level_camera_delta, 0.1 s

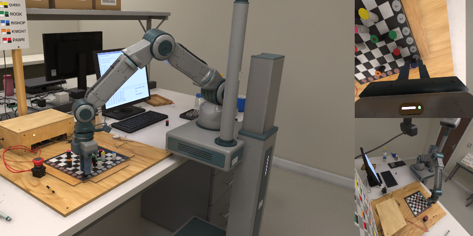R -303 583 1065, 0 100 -1, 66 0 -75, 23. Base. Camera 622, 2 33 95, 100 -6 0

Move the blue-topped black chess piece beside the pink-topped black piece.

R500499500499500500500 B500500500
